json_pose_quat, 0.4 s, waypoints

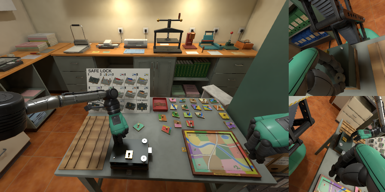R 296 -260 1082, 0 0 -100, -2 100 0, 0, tips 15 60 118, 22 44 123, 5 40 120, -10 42 58, -21 41 52. L 438 177 877, 1 -1 -100, 88 48 0, 16, tips 15 -31 124, 24 -62 126, 6 -62 125, -10 -43 56, -22 -42 51. Base. Head 6 34. Camera 111 10 1396, 80 9 -60, 11 -99 -1
{"right": {"position": [0.296, -0.260, 1.082], "rotation": [0.000, 0.012, -1.000, 0.001], "gripper": 0.000, "thumb": [0.015, 0.060, 0.118], "index": [0.022, 0.044, 0.123], "middle": [0.005, 0.040, 0.120], "ring": [-0.010, 0.042, 0.058], "little": [-0.021, 0.041, 0.052]}, "left": {"position": [0.438, 0.177, 0.877], "rotation": [0.006, 0.509, 0.861, -0.003], "gripper": 0.016, "thumb": [0.015, -0.031, 0.124], "index": [0.024, -0.062, 0.126], "middle": [0.006, -0.062, 0.125], "ring": [-0.010, -0.043, 0.056], "little": [-0.022, -0.042, 0.051]}, "base": [0.000, 0.000, 0.000], "head": [0.110, 0.591]}

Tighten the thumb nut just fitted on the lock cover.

{"right": {"thumb": [0.016, 0.057, 0.120], "middle": [0.006, 0.044, 0.122], "ring": [-0.010, 0.042, 0.059], "little": [-0.021, 0.040, 0.053]}, "left": {"rotation": [0.000, 0.737, 0.676, 0.002], "gripper": 0.001, "thumb": [0.012, -0.042, 0.121], "index": [0.023, -0.055, 0.124], "middle": [0.006, -0.058, 0.124], "little": [-0.021, -0.042, 0.051]}}
